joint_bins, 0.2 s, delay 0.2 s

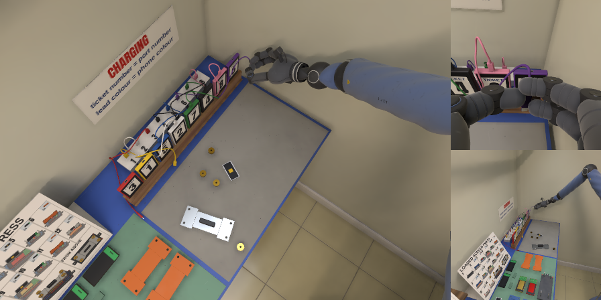R joints 8 131 -97 90 36 -7 -125, 210 -1215 1038, 56 -65 -51, -76 -65 -1, 0, tips 0 -12 157, 15 1 157, -15 14 162. Torso joints 596. Base. Camera 427 -610 1880, -8 -35 -94, -98 19 1

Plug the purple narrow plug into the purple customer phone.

131 118 132 116 127 121 128 0 128 128 128 128 128 128 128 128 128 128 128 128 128
